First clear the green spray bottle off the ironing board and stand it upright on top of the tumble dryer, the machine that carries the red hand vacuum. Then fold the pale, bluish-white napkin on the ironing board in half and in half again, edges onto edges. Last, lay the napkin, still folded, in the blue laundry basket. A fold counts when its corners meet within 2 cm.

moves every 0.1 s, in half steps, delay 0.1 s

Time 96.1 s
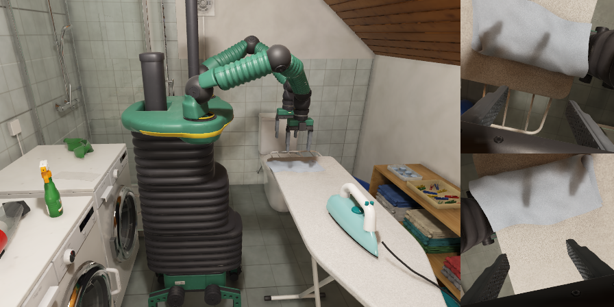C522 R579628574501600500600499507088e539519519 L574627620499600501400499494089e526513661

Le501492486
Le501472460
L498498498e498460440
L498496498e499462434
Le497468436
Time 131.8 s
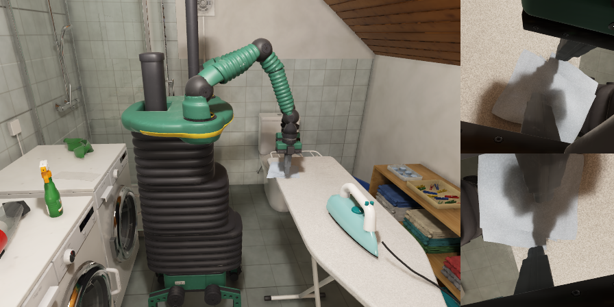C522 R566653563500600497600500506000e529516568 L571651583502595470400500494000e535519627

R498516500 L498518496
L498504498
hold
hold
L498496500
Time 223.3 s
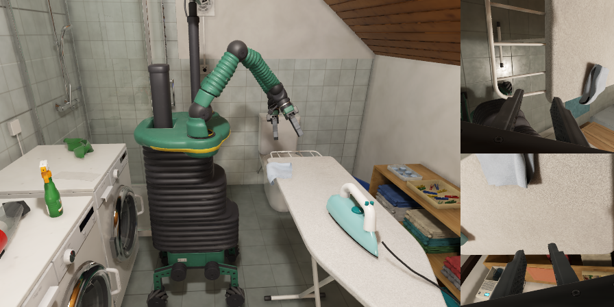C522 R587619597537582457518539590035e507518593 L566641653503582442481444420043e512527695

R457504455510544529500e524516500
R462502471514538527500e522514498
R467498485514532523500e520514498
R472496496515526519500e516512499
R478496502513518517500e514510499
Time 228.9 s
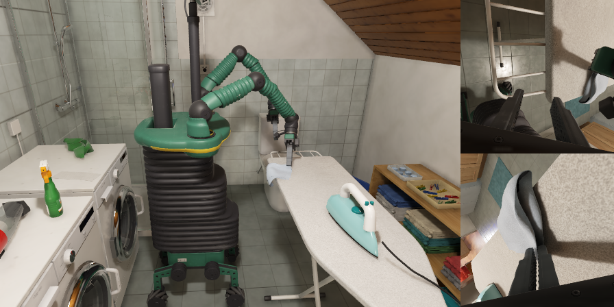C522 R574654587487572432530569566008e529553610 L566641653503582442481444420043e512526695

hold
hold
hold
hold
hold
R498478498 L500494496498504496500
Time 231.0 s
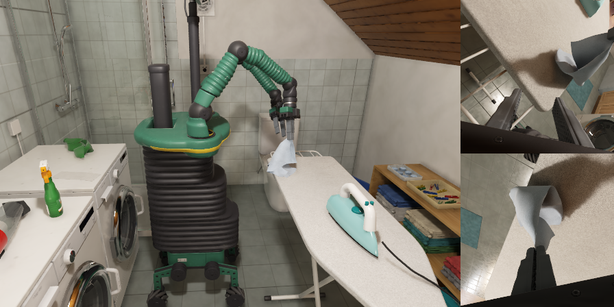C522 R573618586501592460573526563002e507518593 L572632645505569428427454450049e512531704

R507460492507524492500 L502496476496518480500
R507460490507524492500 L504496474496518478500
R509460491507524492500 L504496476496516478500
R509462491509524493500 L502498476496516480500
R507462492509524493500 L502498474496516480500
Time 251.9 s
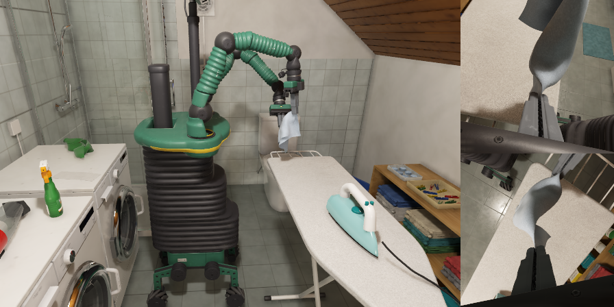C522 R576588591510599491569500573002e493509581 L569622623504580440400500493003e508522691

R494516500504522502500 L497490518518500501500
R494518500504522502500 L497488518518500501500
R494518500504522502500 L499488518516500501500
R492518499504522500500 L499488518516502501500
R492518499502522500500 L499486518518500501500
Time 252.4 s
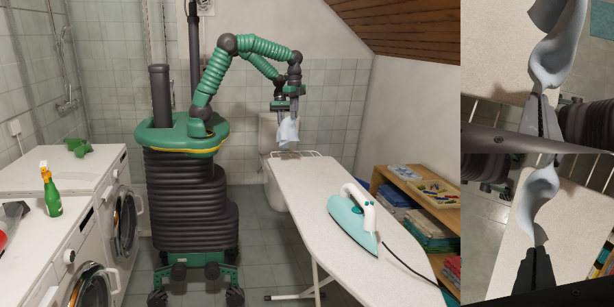C522 R575594591506600493582499557002e495510582 L569619628503588453400500493003e505518685

R494516500502522502500 L497484516518500501500
R494518500504522502500 L497486516518500501500
R494518500504522502500 L499486516516500501500
R494518500504522502500 L499484516516500499500
R494516500504522500500 L499484518518500499500
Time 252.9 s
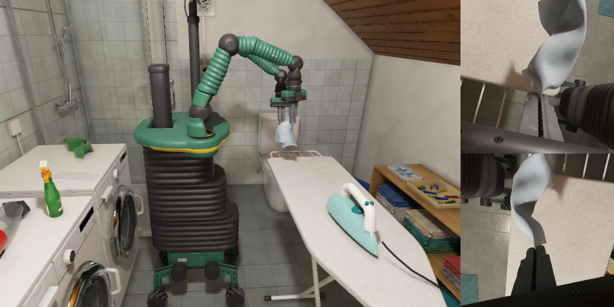C522 R574599591503600495592499539002e497511582 L569616633502594467400500493003e502516679

R494516500504522500500 L497484516518500501500
R494518500504522502500 L499484516518500501500
R494518500504522502500 L499486518516500501500
R494518500504522500500 L499486518516500501500
R494516500504522500500 L497486516514500501500
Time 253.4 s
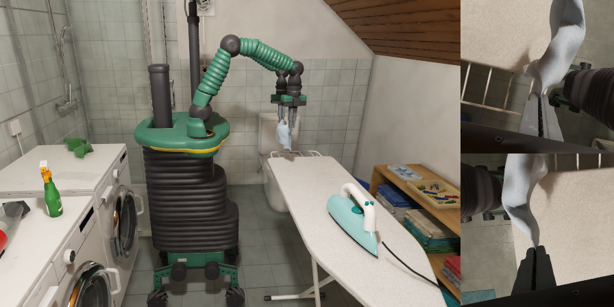C522 R573605591501600498598500519002e499511582 L569613638501598482400500493003e501515675

R494514500502518502500 L497486512512500501500
R496510500502514502500 L497490510512500501500
R498504502502508500500 L500494506
L500496502
hold
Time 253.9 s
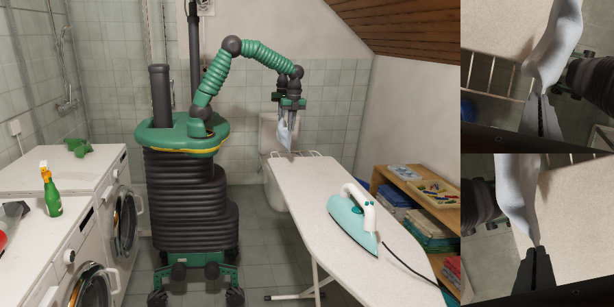C522 R573608591500600500600500506002e500512582 L570611640501600491400500493003e500514673

hold
hold
hold
R496496502
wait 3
L498498506
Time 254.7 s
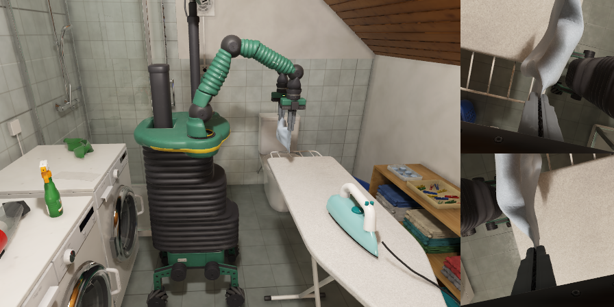C522 R572608591500600500600500506002e499512582 L569611640501600491400500493003e500515673

L497498512
L495496514
L495496514
L497496514
L497498512
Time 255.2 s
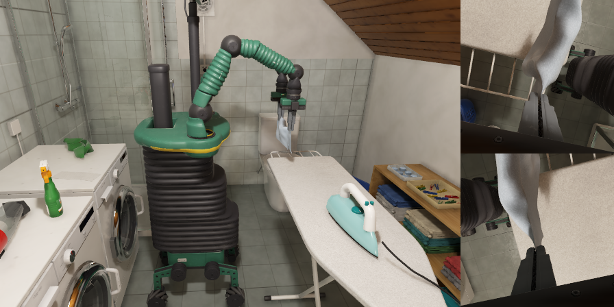C522 R572608591500600500600500506002e499512582 L569611643501600491400500493003e500514674

L497498508
hold
hold
hold
hold
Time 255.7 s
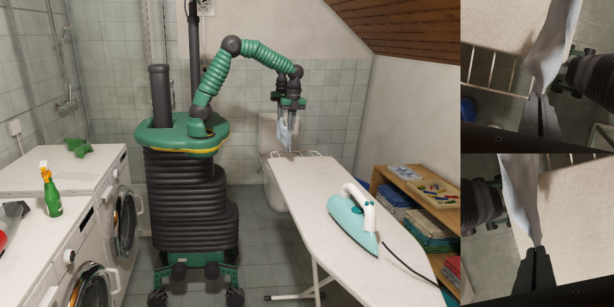C522 R572608591500600500600500506002e499512582 L569611644501600491400500493003e499514674

hold
hold
hold
hold
hold
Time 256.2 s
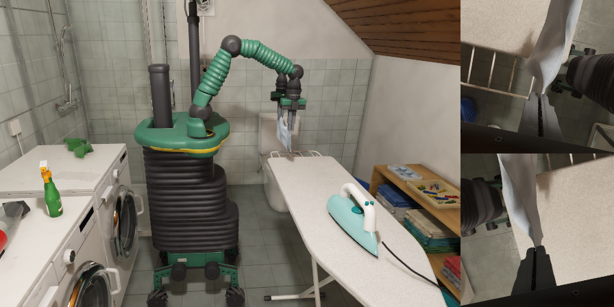C522 R572608591500600500600500506002e499512582 L569611644501600491400500493003e499514674

hold
hold
L498496506502500500500
L497496510504500500500
L497498510504500500500
L497498510504500500500
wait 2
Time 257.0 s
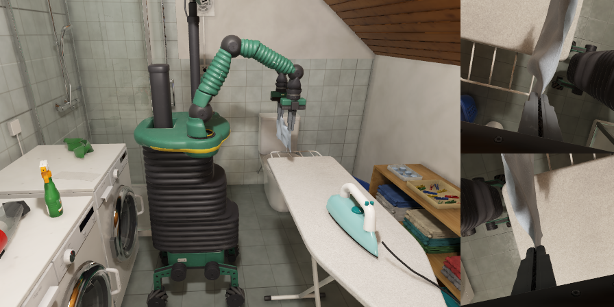C522 R572608591500600500600500506002e499512582 L569611647500600494400500493003e499514674

hold
hold
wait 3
B500498500
B500488500
B500473500
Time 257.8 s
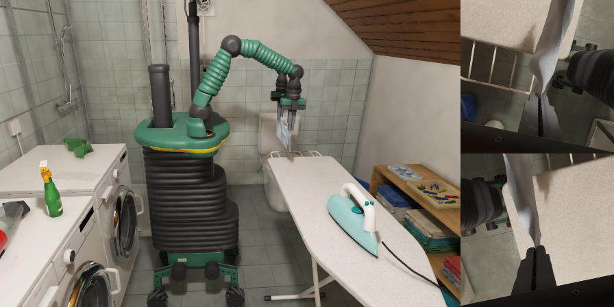C522 R572608591500600500600500506002e500512582 L569611647500600494400500493003e499514674

B501459500
B501449500
B501444500
B501443500
B501448500
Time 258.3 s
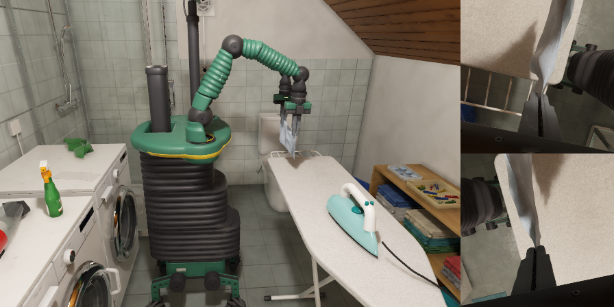C522 R574608567500600500600500506002e501512559 L570611623500600495400500493003e501514650

R497496512 B500457500
B500469500
B500483499
hold
hold
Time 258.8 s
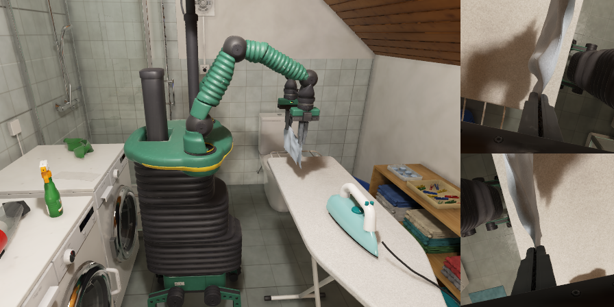C522 R575608545500600501600500506002e502512539 L572610601500600495400500493003e502514630

hold
hold
hold
hold
hold
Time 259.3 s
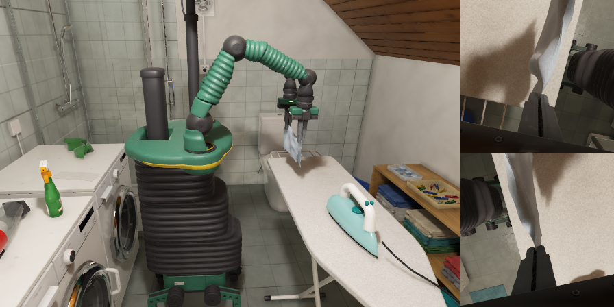C522 R575608548500600500600500506002e502512539 L572611603500600494400500493003e502514630

hold
hold
hold
hold
hold
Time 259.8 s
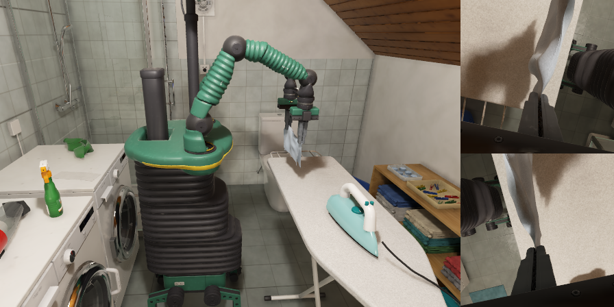C522 R575608547500600500600500506002e502512538 L572611602500600495400500493003e502514630

hold
Re505502486
Re508502475
Re508502469
Re508502469
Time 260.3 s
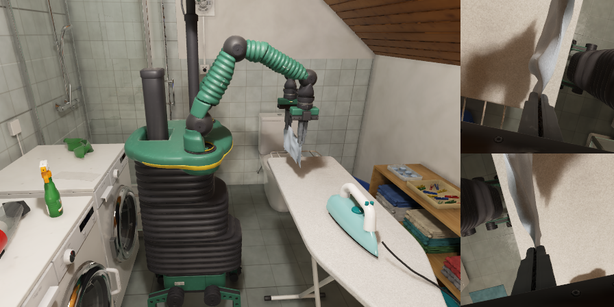C522 R575608547500600500600500506002e502512536 L572611603500600494400500493003e502514630

Re509504467
Re511506467
Re511508465
Re511510463
Re513510463
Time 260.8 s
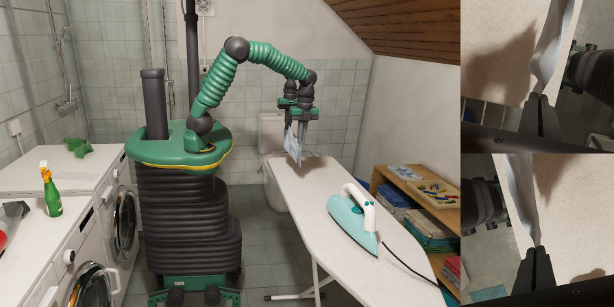C522 R575608547500600500600500506002e504513527 L572611603500600495400500493003e502514630

Re513512461
Re515516457
R496498500500502500500e513516461 L500498500500502500500
R492502499500508500500e506508478 L508502499500508500500
R484506501500516500500e496498496 L516506497502516500500
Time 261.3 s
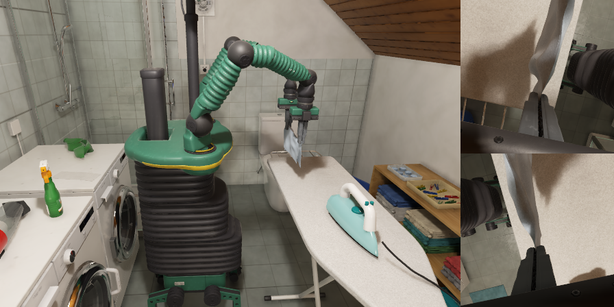C522 R574609546500600500600500504002e506516516 L573611602500600495400500496003e503514630

R476508500498524500500 L526510496502526498500
R472510500496532502500 L535512495502534498500
R468510500496536502500 L539514493502536498500
R468512500496536500500 L539516491502538498500
R468512502496536500500 L539514489502538498500
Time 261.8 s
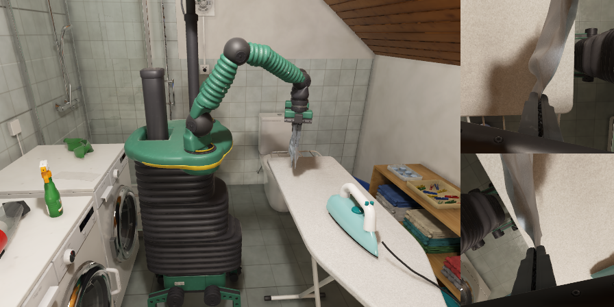C522 R568612546499600498598500478002e503513518 L581615601499600497403500522003e511520630

R469510506496536502500 L537512485504538498500
R469508510498536502500 L538512481502538496500
R471510512498536502500 L538510477502538496500
R473510514498536502500 L534510474502538496500
R473508516498536504500 L534510474502538496500
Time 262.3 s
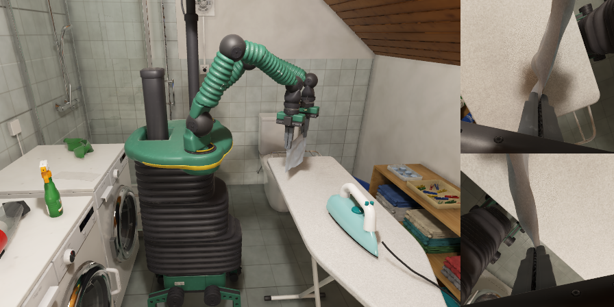C522 R561615549497600495585500447002e499511522 L592618595499600500417500555003e521530627

R475508518498536504500 L532510472502538496500
R476510520498536502500 L530510470502538496500
R478510522498536502500 L526510468502538496500
R480508525498536502500 L525510466500538496500
R482508525498536504500 L523508464500538496500
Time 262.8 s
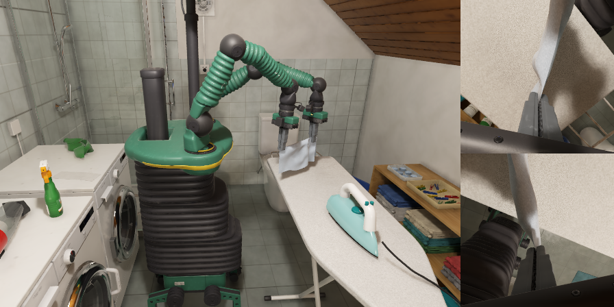C522 R555619554493600495559500419002e500511526 L601622586502600501445500583003e530542620

R484508527498536504500 L523510464500538496500
R486510527498538502500 L519510461500538496500
R488510529500538502500 L517510461500538494500
R490510529500536502500 L515508461500538494500
R492510529500534502500 L511512463500536496500
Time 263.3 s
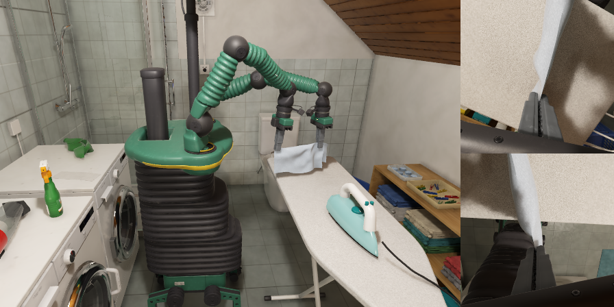C522 R552622561489599496531500405002e502512529 L606625577505600501474500597003e533551613

R494514530500532502500 L508526479500528496500
R496524532500526502500 L504540496500518498500
R495534534498518502500 L501548516494510498500
R495542536496510500500e539526513 L498550532488504497500
R495546540494504500500 L495540542482500497500
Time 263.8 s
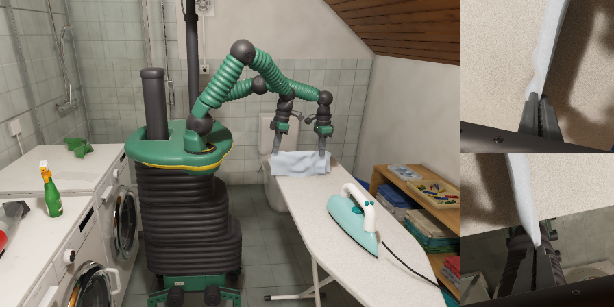C522 R551629569486599498508499400002e509515532 L608636574507600498494502600003e535556612

R495546542490502497500 L495532544478498498500
R493542544486500497500 L495530544476500498500
R492538548484500497500 L495530542474500498500
R494536548482500499500 L495530542476500498500
R494536548482500499500 L495530542476500498500
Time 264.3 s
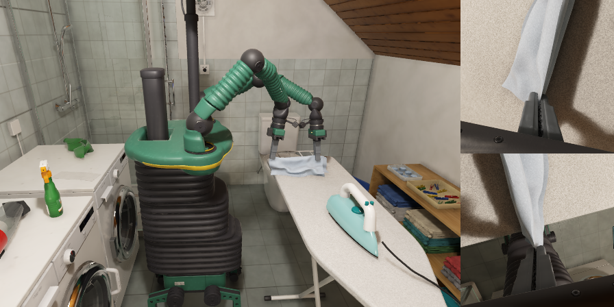C522 R550642580487598486507487401002e519524543 L607646585509597478493523597003e535552631

R495536546482500497500 L495528540476500498500
R495534546484500497500 L495524538476500498500
R493530544484500497500 L494518532480500499500
R495526540484500497500 L496514528482500499500
R495522536486498499500 L496512526484500499500e496538554
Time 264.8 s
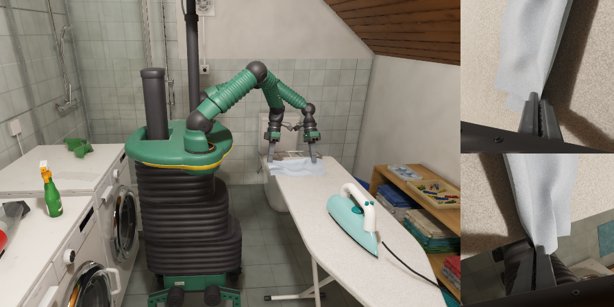C522 R549652594488594469506470405002e524538563 L607653596510590458494543590003e534558652

R496518532488498499500e513552539 L496510526484500499500e494544556
R496516530490500499500e516552529 L496510524486500499500e492542548
R496514524492500499500e514548523 L497508520488500499500e493536536
R497506514496500500500e509528513
Re506512502 L498500502
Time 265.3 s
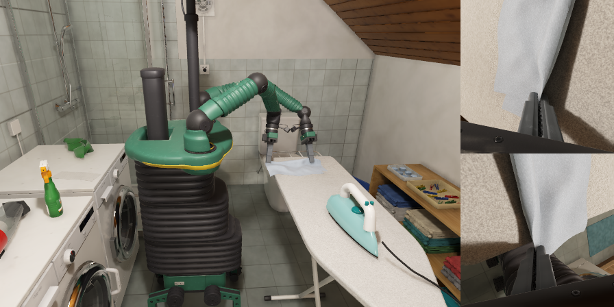C522 R549656601488591460506461408002e527550571 L606656602511584447495553584003e532566663

hold
hold
hold
R498498500500500500500
R498498498
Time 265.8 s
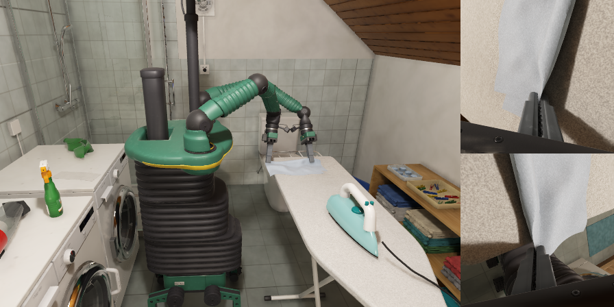C522 R549656601489591460506461408002e527550571 L606656602511584447495553584003e532566663

R498498494
hold
hold
hold
R498498502500500500510 L498498502500500500511
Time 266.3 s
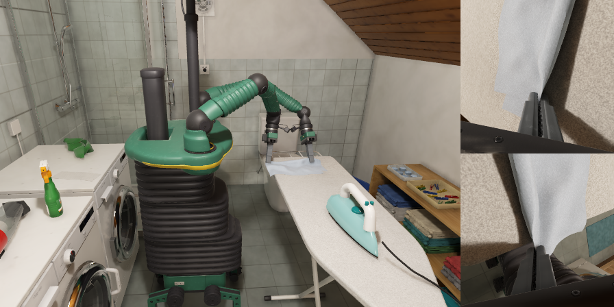C522 R549656601489591460506461408002e527549570 L606656602511584447495553584003e532566663

R498496504500500500517 L498496506500500500517e499512508
R497490508 L497488514e495512516
R497484514500500500518e504508500 L494482522e493508519
R497478518e506512500 L494476528e491500519
R497474520500500500524e502508504 L496470530500500500515e489494515
